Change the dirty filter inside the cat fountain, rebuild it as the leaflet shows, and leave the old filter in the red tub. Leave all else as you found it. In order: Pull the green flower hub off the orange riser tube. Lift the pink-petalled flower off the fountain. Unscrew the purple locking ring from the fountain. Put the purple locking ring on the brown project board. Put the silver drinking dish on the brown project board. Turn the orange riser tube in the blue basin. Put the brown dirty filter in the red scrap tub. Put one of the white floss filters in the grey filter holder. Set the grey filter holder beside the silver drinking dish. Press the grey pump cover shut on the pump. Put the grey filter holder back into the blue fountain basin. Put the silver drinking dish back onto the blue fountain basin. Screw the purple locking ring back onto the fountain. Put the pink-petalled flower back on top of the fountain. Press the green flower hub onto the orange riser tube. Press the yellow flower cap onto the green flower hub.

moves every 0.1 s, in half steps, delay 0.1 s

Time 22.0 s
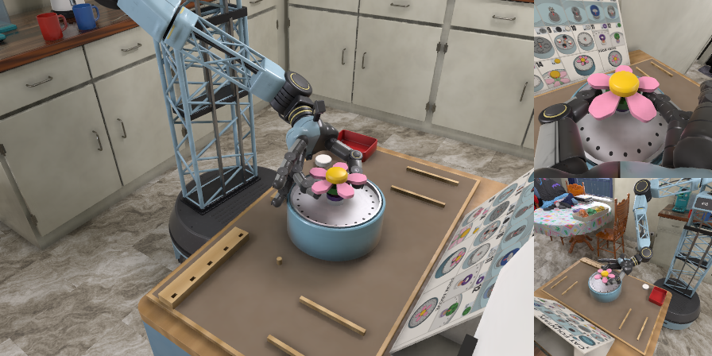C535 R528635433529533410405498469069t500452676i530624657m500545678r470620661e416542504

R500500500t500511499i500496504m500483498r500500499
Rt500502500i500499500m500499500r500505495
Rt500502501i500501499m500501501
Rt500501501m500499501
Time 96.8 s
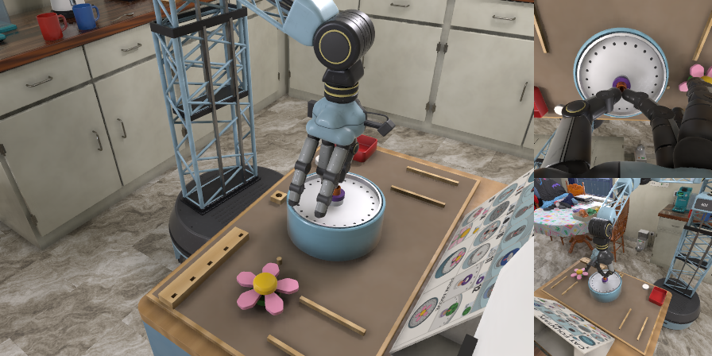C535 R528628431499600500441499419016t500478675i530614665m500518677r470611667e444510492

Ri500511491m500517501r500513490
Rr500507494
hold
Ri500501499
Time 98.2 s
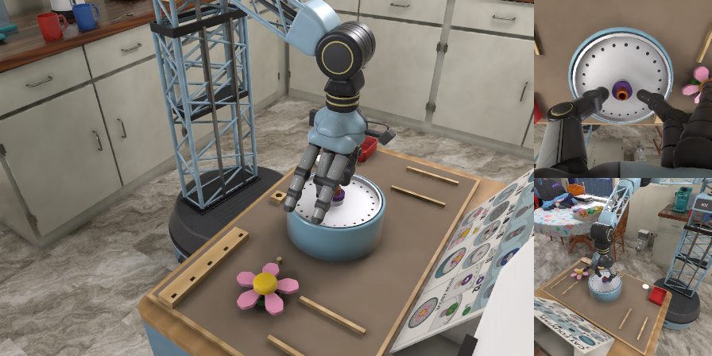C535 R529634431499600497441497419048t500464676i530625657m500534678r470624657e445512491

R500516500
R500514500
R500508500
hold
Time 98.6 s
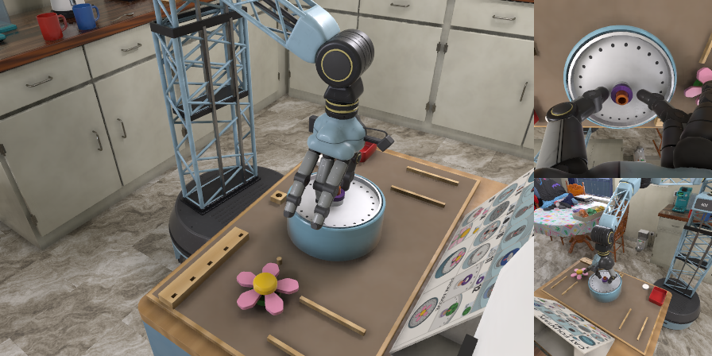C535 R529637431499600497441497419048t500464676i530625657m500534678r470624657e446514491

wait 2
R500500502t500501500m500499500
R501500504502500502500t500504499i500498502m500494499r500498502
Rt500502500i500500501m500499500r500501500
Rt500504500m500496500
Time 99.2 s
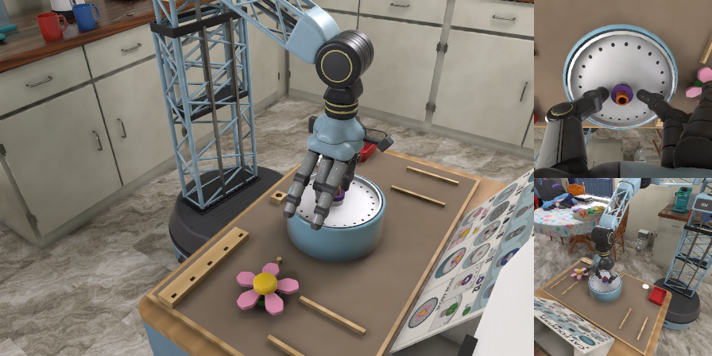C535 R529637431498600498441497419044t500465676i530624657m500532678r470624657e447514491

Rt500504500m500496500
Rt500505500
R500500500t500505500i500501499m500495500
Rt500501500m500498500r500499501
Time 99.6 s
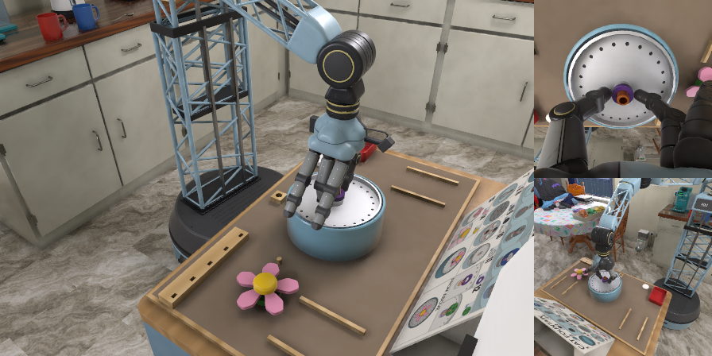C535 R529637431498600498441497419036t500469676i530623658m500528678r470625656e447514491

Rt500505499i500499501m500491498r500497503
Rt500509497i500495504m500485495r500493506
Rt500511496i500491507m500483494r500491507
Rt500513496i500491507m500483494r500492507
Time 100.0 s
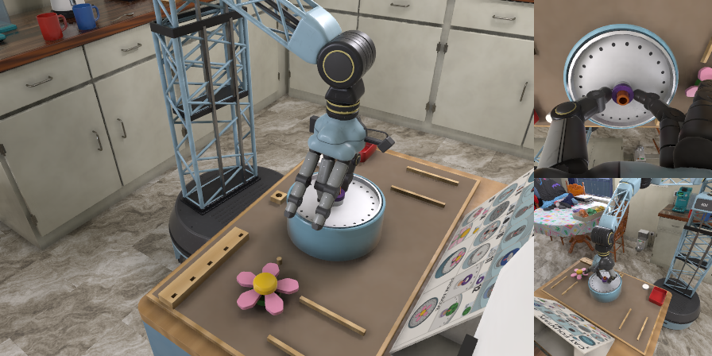C535 R529637431498600498441497419032t500470675i530618662m500526677r470619662e447514491

Rt500512497i500492506m500483495r500492506
Ri500492505r500492506
Ri500492505r500492505
Ri500492505r500492505
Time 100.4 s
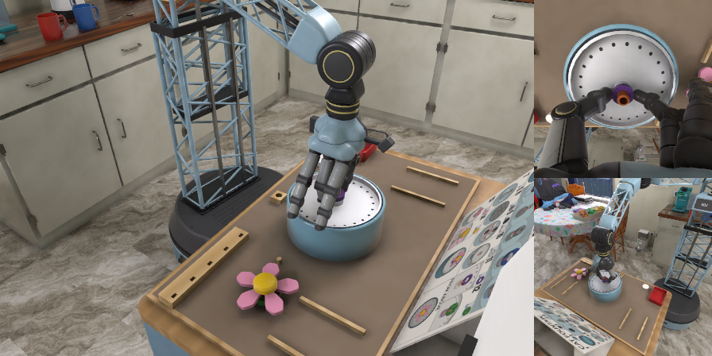C535 R529637431498600498441497419032t500471675i530608669m500526678r470610669e447514491

Ri500492505r500493504
Ri500492504r500493504
R500498500
R500496500r500495502
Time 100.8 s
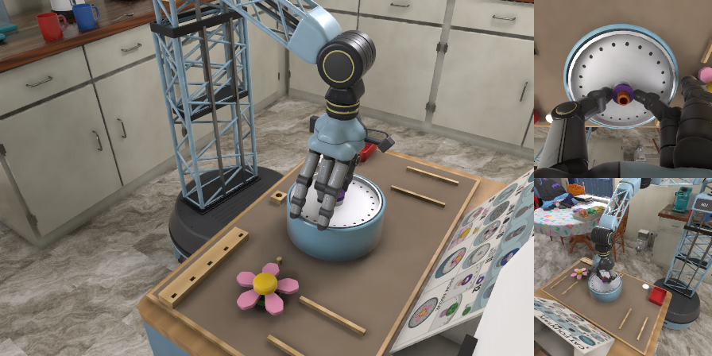C535 R529637431498600498441497419032t500471675i530599675m500526678r470602673e447514491

R500494500i500496502r500496502
hold
R500496500r500496502
R500494502
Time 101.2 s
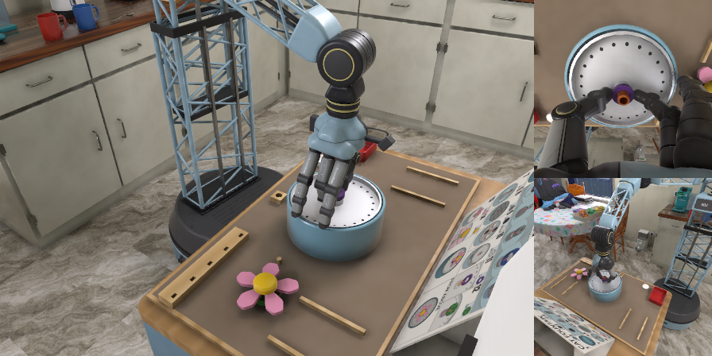C535 R529636431498600498441497419032t500471675i530595676m500526678r470598675e446514491

hold
R500496500
hold
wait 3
R500496502498500500500t500515495m500476491
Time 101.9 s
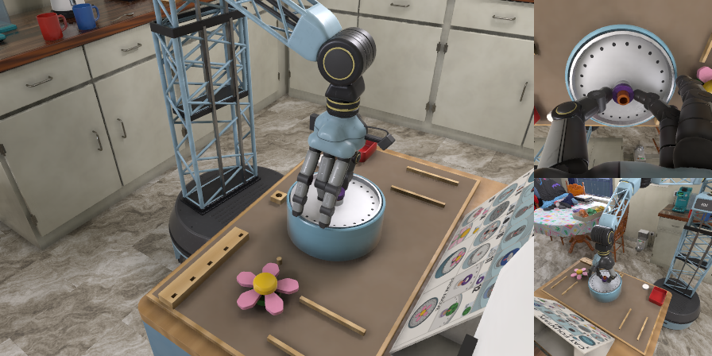C535 R529636431498600498441497419032t500471676i530595676m500526678r470595676e446513491

R502496502496500501500t500517494m500474490
R502496502495500503500
R504496503495500503500m500474490
R502498502495500503500
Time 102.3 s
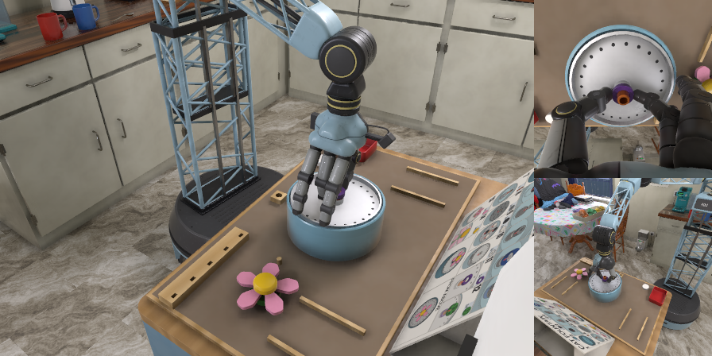C535 R529636431496600495441494419031t500471675i530595676m500526678r470595676e447512491

R501498504
R502498502497500504500
R502498502495500503500
R502496502495500503500
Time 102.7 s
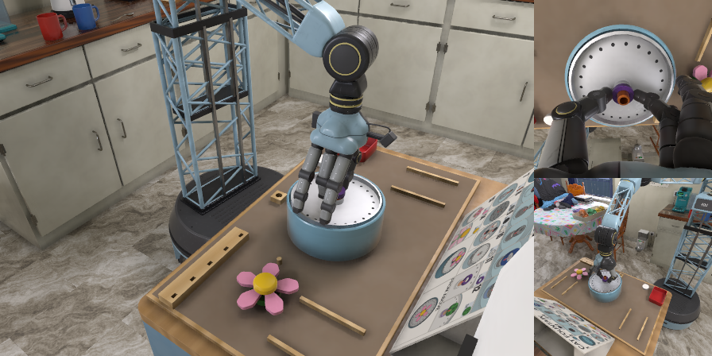C535 R529636432494600493441491420031t500472675i530595676m500526678r470595676e448510491

R501496504495500503500
hold
hold
hold
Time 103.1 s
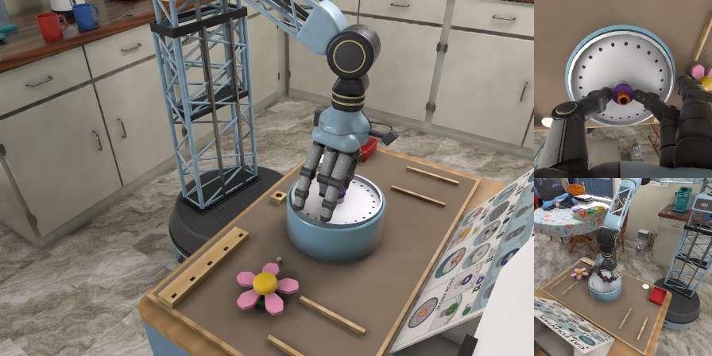C535 R530636432493599491441488420031t500472675i530595676m500526678r470595676e449509491

hold
hold
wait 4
R500498500498500502500
R502496502
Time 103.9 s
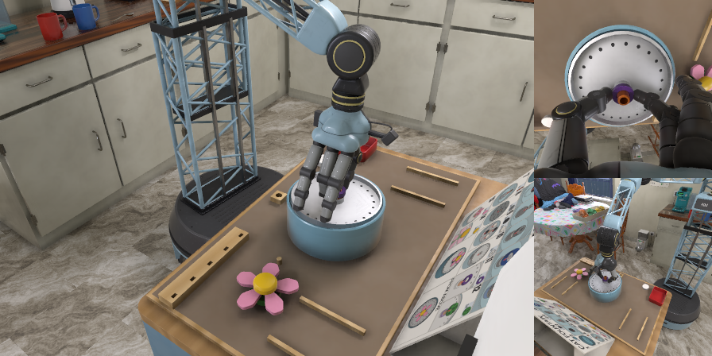C535 R529636432493599491441488420031t500472675i530595676m500526678r470595676e449509491

R502496502495500503500
R502496502495500503500
R502498502495500503500
R501498504495500503500
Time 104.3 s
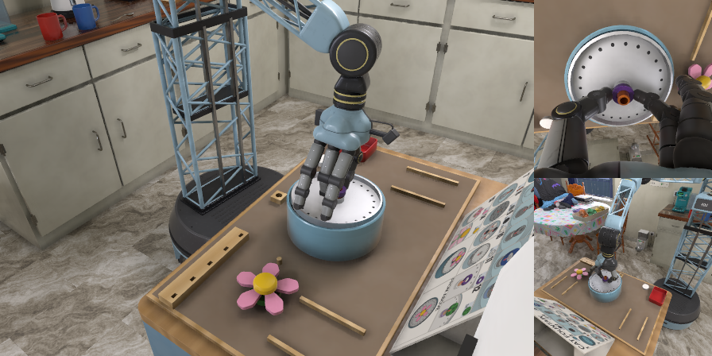C535 R530635432491599488441485420031t500472675i530595676m500526678r470595676e450508491

R501498504495500503500
R503496505495500503500
hold
hold
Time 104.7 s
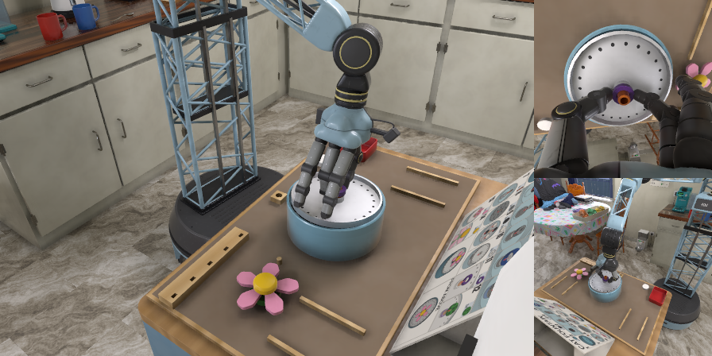C535 R530635433489598485442482421031t500472675i530595676m500527678r470595676e451506491

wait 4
R502496502
R503496505
R504494503
hold
R502494502t500515495m500472488
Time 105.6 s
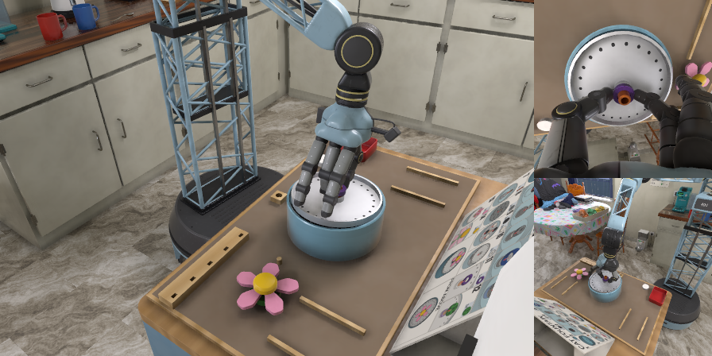C535 R530635433489598485442482421031t500472675i530595676m500527678r470595676e451506491

R502494502
R502494502
hold
R502496502
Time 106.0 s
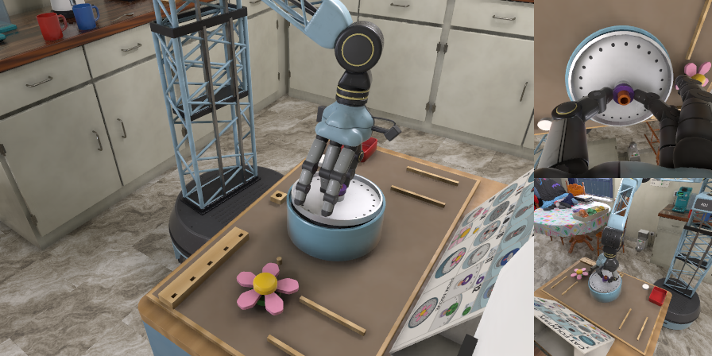C535 R530634433489598485442481421031t500472675i530595676m500527678r470595676e451506491

hold
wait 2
R500498500502500498500
R500498500505500497500
R500498498507500497500
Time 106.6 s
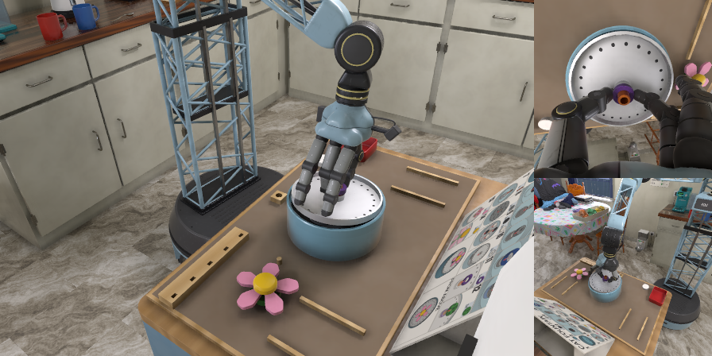C535 R530634433490599487442483421031t500472675i530595676m500526678r470595676e451506491

R498498498507500495500
R498500498507498495500
R496500497505500495500
R498500498505500497500
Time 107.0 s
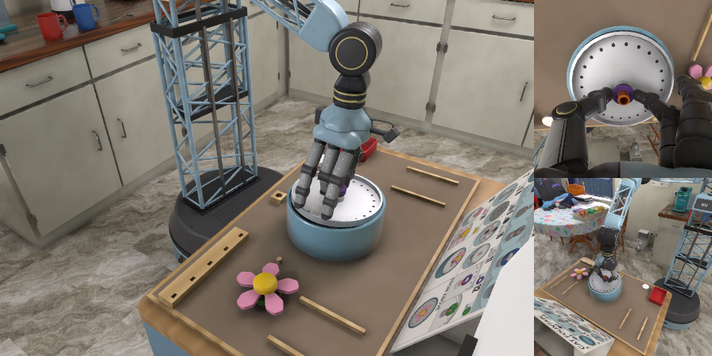C535 R530635432493599491442489420031t500472675i530595676m500526678r470595676e449509491

R499498496507500497500
R498498498507500495500
R497498495505500495500
R496500497505500497500
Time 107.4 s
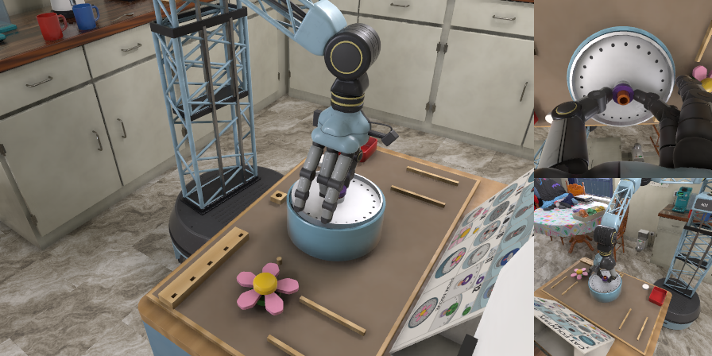C535 R529635432496600495441494419031t500472675i530595676m500526678r470595676e448511491

R498500498505500497500
R500500500505500497500
hold
R500494500
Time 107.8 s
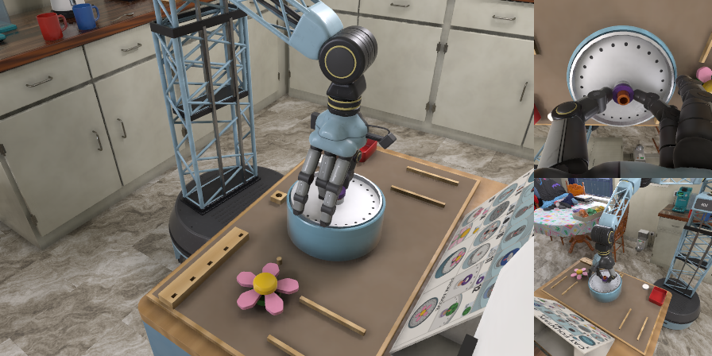C535 R529635431498600498441497419031t500472675i530595676m500526678r470595676e447512491

hold
hold
hold
hold
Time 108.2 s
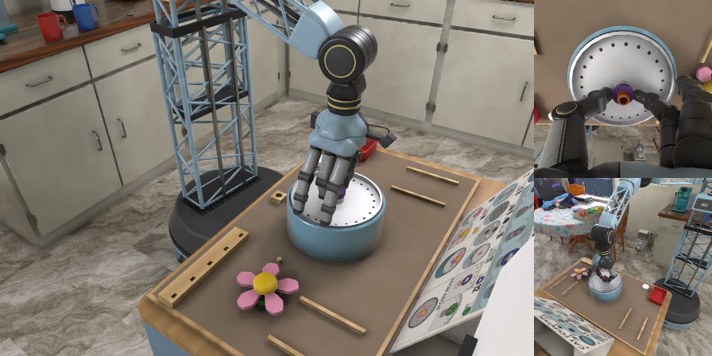C535 R529635431498600498441497419031t500472675i530595676m500526678r470595676e447512491

R498498500
R496502497
R496504497
R498504498
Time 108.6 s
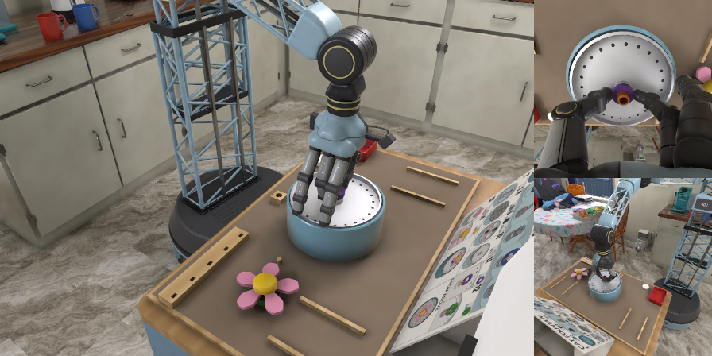C535 R529636431498600498441497419031t500472675i530595676m500526677r470595676e447513491

R500502500
R500504500
R500506500
hold
R502508502
hold
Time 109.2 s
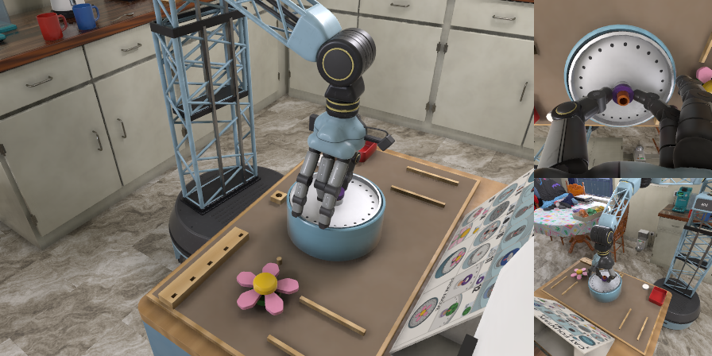C535 R529636431498600498441497419031t500472675i530595676m500526677r470595676e447513491

R500498500
hold
hold
hold
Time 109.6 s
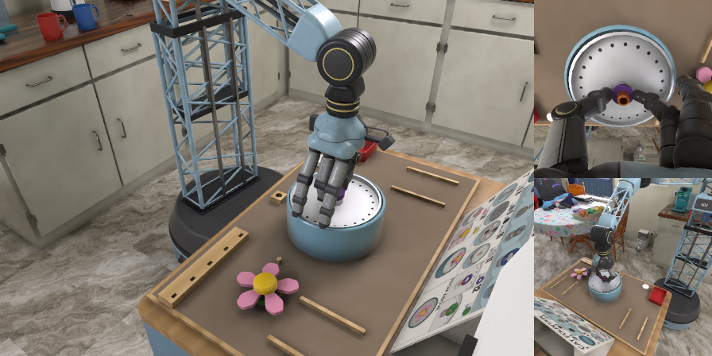C535 R529636431498600498441497419031t500472675i530595676m500526677r470595676e447513491

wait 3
R500498502
R500494502
R502494502
R502494502
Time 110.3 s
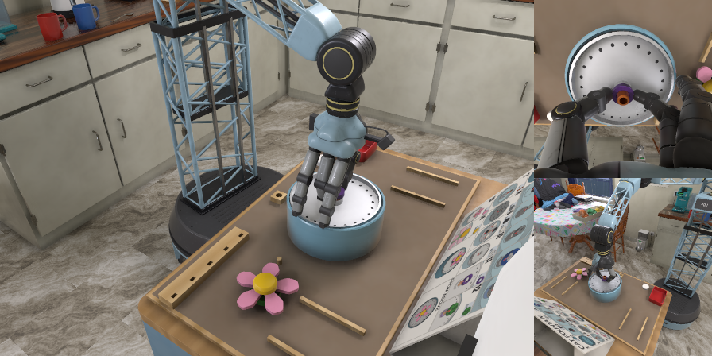C535 R529636431498600498441497419031t500471675i530595676m500526677r470595676e447513491

R502496502
R502496502
hold
hold
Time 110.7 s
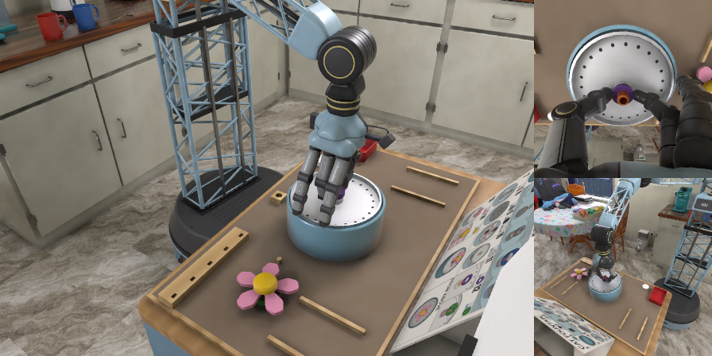C535 R529635432498600498441497419031t500471675i530595676m500526677r470595676e447512491

hold
hold
R500500502
R500502502
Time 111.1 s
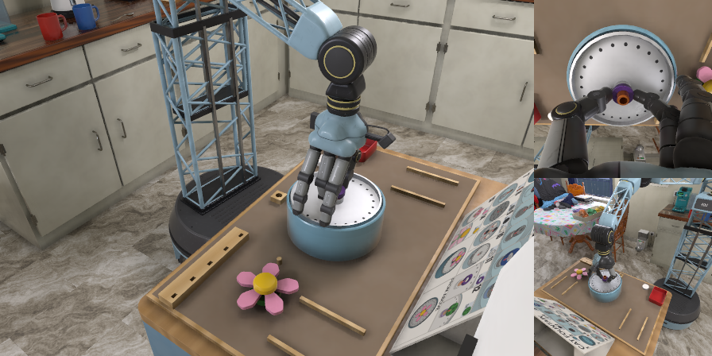C535 R529636432498600498441497419031t500471675i530595676m500526677r470595676e447512491

hold
R500502500
R500504500
R500504500
R500506498
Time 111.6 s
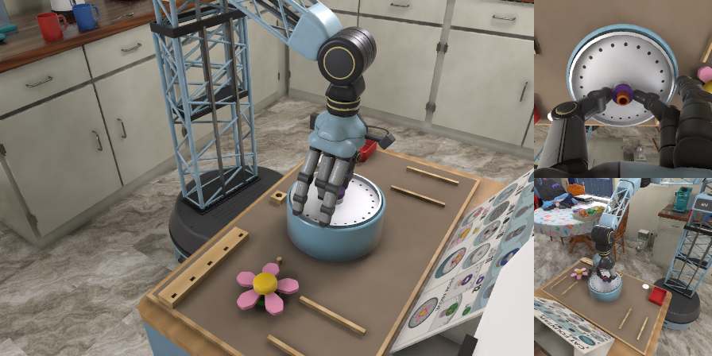C535 R529636432498600498441497419031t500471675i530595676m500525677r470595676e447513491

R500498500
Rt500517495m500474491
hold
hold
hold
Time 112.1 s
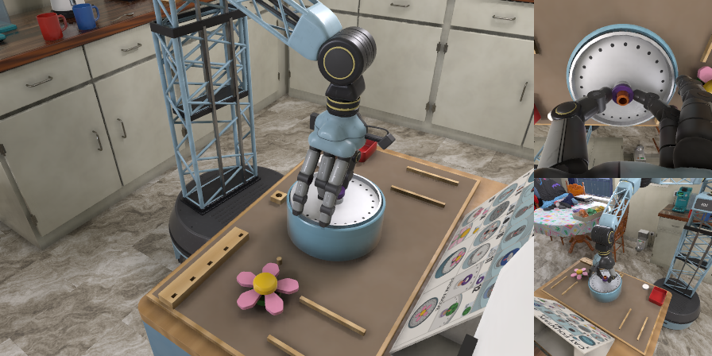C535 R529636432498600498441497419031t500471675i530595676m500525677r470595676e447512491

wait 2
R500496500
R500494498
R502492500
R502494502502500498500
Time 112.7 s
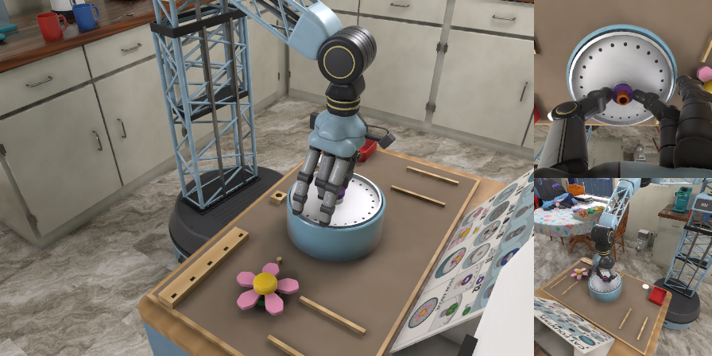C535 R529635432498600498441497419031t500471676i530595676m500526678r470595676e447512491

R502496502
R500498500502502498500
hold
hold
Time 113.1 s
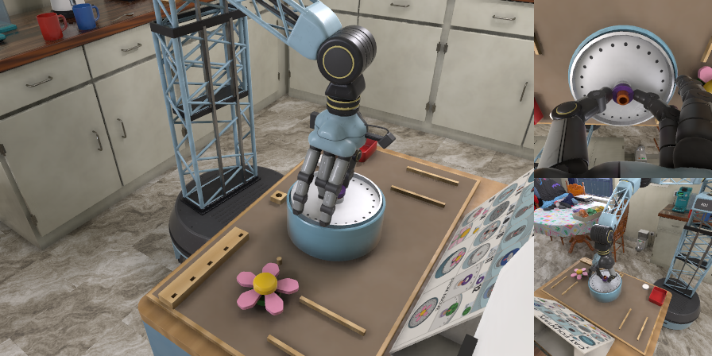C535 R529635432498600500440499420031t500471676i530595676m500526678r470595676e446513491

R498498500
hold
hold
hold
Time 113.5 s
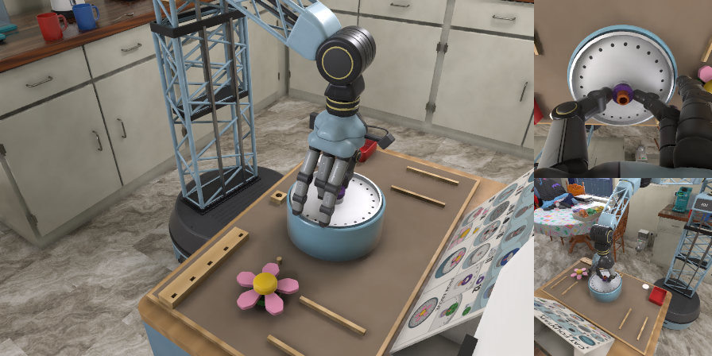C535 R529635431498600500440499420031t500471676i530595676m500526678r470595676e446513491

hold
R500498502
R502500502
R502502502
R502502500
R500502500
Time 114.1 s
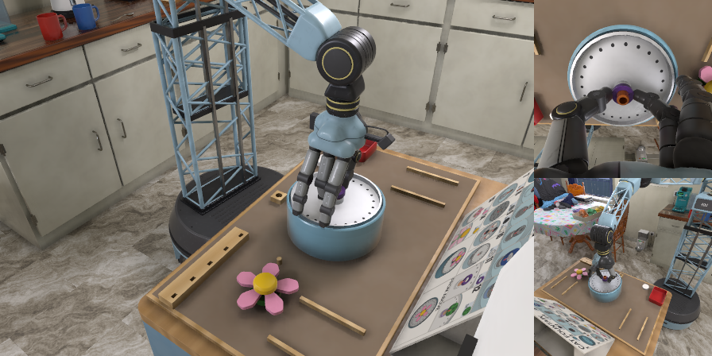C535 R529636432498600500440499420031t500471676i530595676m500526678r470595676e447513491

hold
R500504500
R500506500
R500498500
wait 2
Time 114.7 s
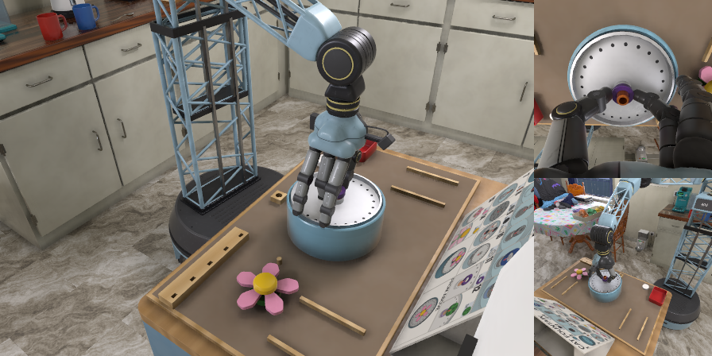C535 R529636431498600500440499420031t500471676i530595676m500525678r470595676e447513491

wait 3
R500496500
R500492502
hold
R500494500498500502500
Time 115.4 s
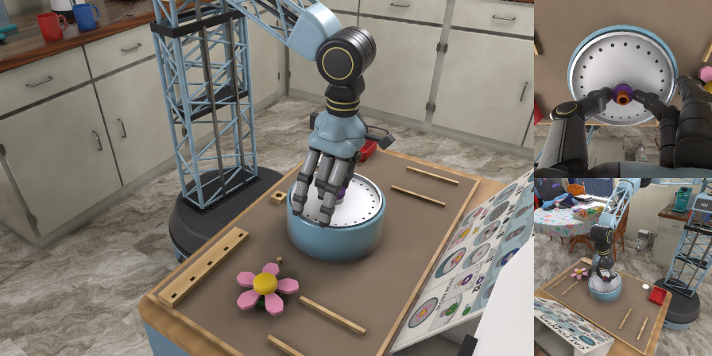C535 R529635432498600500440499420031t500471676i530595676m500525678r470595676e446512491

hold
R500496500
hold
hold
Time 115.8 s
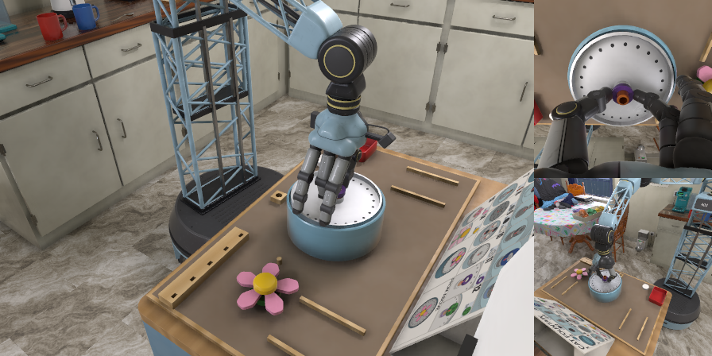C535 R529635432498600499441497420031t500471676i530595676m500525678r470595676e447512491

hold
hold
R500500500
hold
R500502500
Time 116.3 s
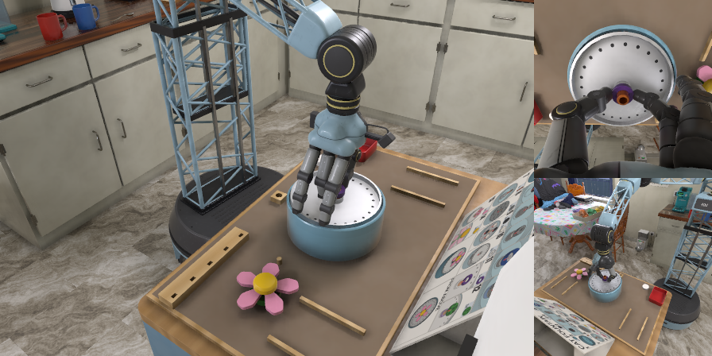C535 R529635431498600499440498420031t500471676i530595676m500525678r470595676e447512491

hold
R500500502
R500502502
hold
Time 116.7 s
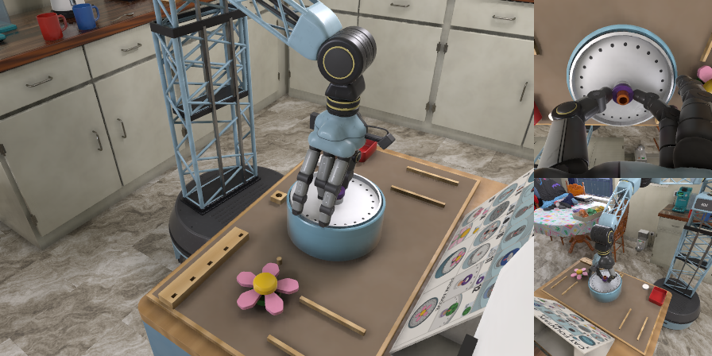C535 R529636432498600499440498420031t500471676i530595676m500525678r470595676e447512491

R500504500
hold
R500506500
hold
R500508500
hold
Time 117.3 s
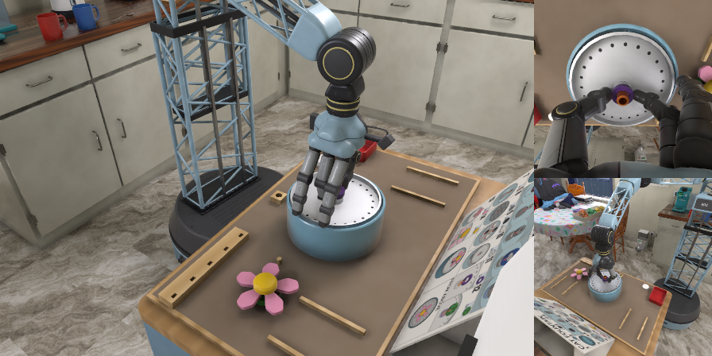C535 R529636432498600498440497420031t500471676i530595676m500525677r470595676e447513491

R500510500
hold
R500512500
hold
R500514498
R500500498
hold
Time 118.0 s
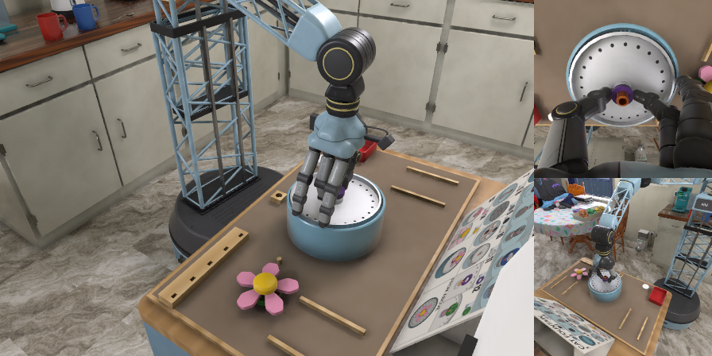C535 R529636432498600498440497420031t500471676i530595676m500525677r470595676e447513491

hold
hold
hold
hold
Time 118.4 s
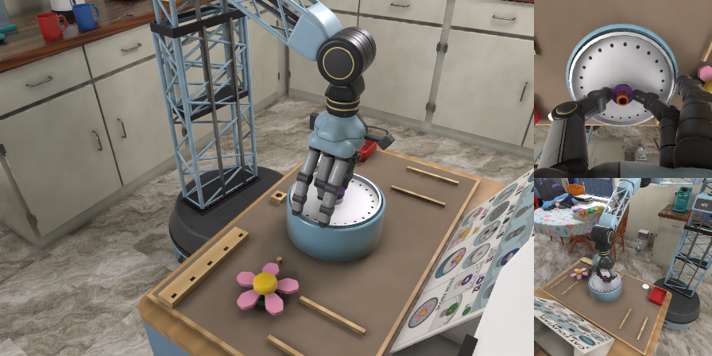C535 R529636432498600499440497420031t500471676i530595676m500525677r470595676e447513491

R500498500
R500494500
R500492500
R500490500
R500490500
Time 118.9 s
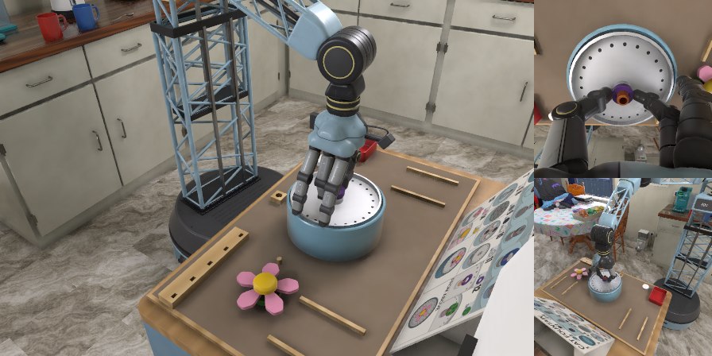C535 R529635432498600499440497420031t500471676i530595676m500525678r470595676e447512491

R500492500
hold
hold
R502496502
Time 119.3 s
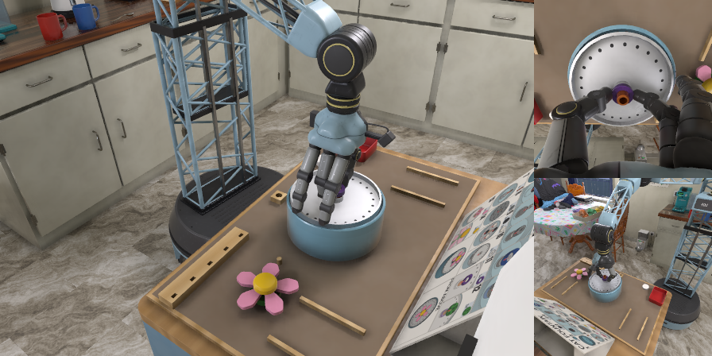C535 R529634431498600499440497420031t500471676i530595676m500525678r470595676e446511491

hold
hold
hold
hold
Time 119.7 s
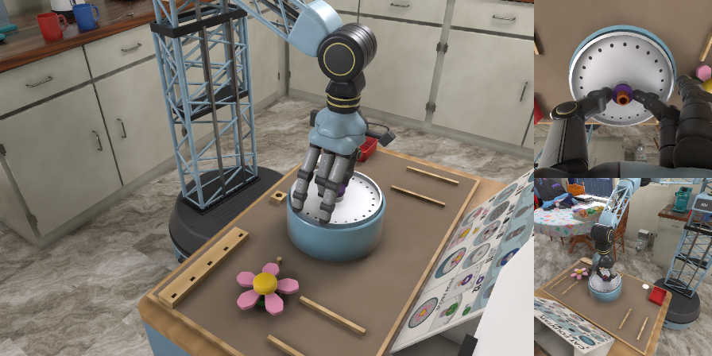C535 R529634432498600499440497420031t500471676i530595676m500525678r470595676e447511491

R498498500498500502500
R498500500496500501500
R500500500
R500500500498498500500
hold
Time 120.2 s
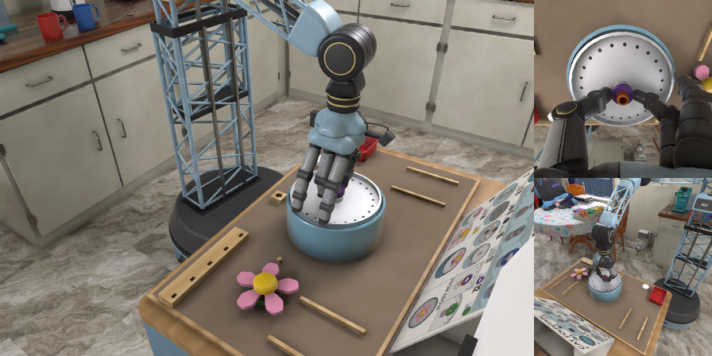C535 R529635431497600497441496420031t500471676i530595676m500525678r470595676e447511491

hold
hold
hold
hold
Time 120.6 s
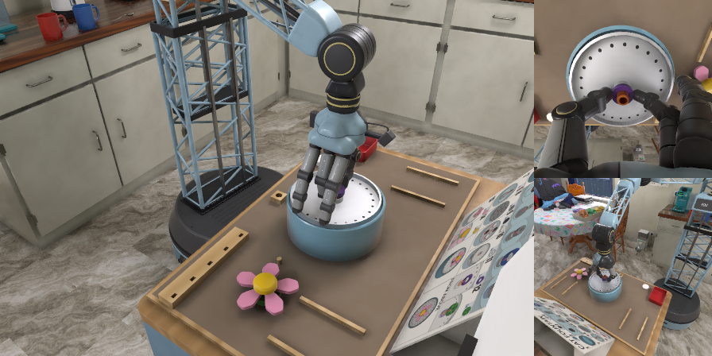C535 R529635431497600496441495419031t500471676i530595676m500525678r470595676e446511491

R502498500
R502500500
R502502500
R500502500
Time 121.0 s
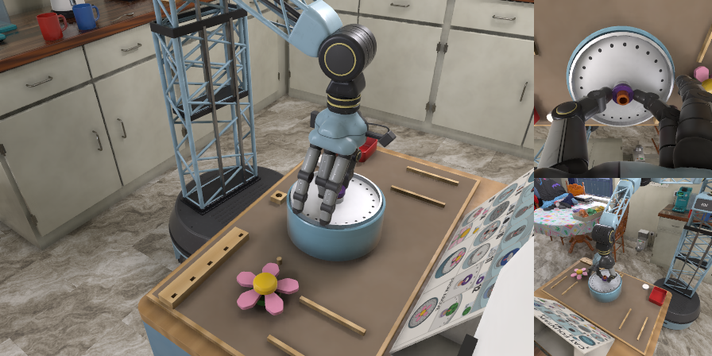C535 R529635431497600496441495419031t500471676i530595676m500525678r470595676e447511491

hold
R500500500
R500502502
R500502502
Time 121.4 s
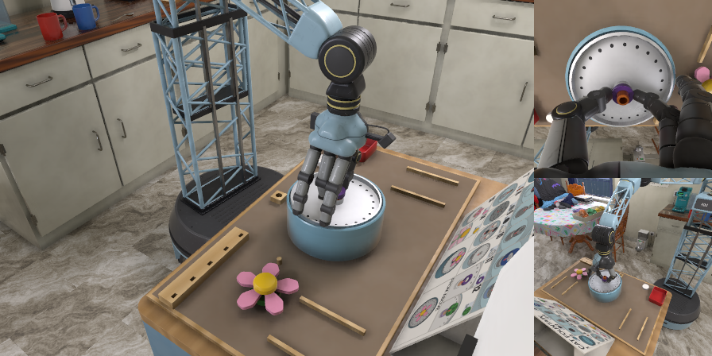C535 R529636431497600496441495419031t500471676i530595676m500525678r470595676e447512491

R500502500
R500500500
R500502500
hold
R500504500
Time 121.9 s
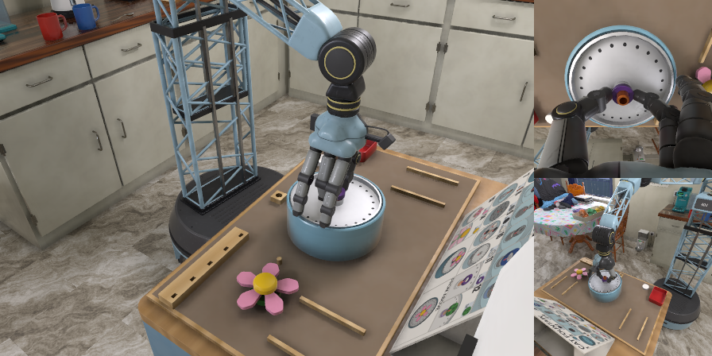C535 R529637431497600496441495419031t500471676i530595676m500525678r470595676e447512491

hold
R500504500
R500504500
hold
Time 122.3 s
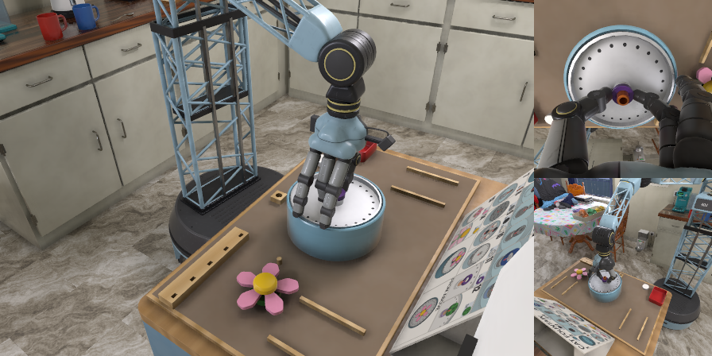C535 R529637431497600496441495419031t500471676i530595676m500525678r470595676e447512491

R500504500
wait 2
R500502502
Rt500513496m500480493
Rt500504499m500493498
Rt500499500m500500501
